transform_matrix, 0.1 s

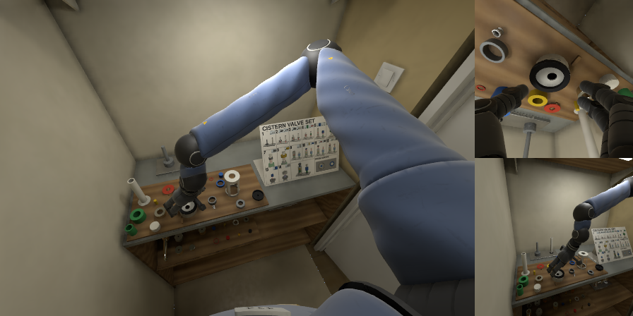R 577 117 901, 33 28 -90, -56 83 6, 87, tips 0 -56 177, 15 54 178, -15 54 178. Camera 137 -20 1550, 70 -14 -70, -19 -98 0
matrix: -0.764 -0.557 0.325 0.577 -0.483 0.828 0.284 0.117 -0.428 0.060 -0.902 0.901; gripper: 0.087; thumb: 0.000 -0.056 0.177; index: 0.015 0.054 0.178; middle: -0.015 0.054 0.178

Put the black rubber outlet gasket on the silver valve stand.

matrix: -0.756 -0.558 0.343 0.578 -0.473 0.827 0.303 0.117 -0.453 0.067 -0.889 0.902; gripper: 0.088; thumb: 0.000 -0.055 0.176; index: 0.015 0.055 0.178
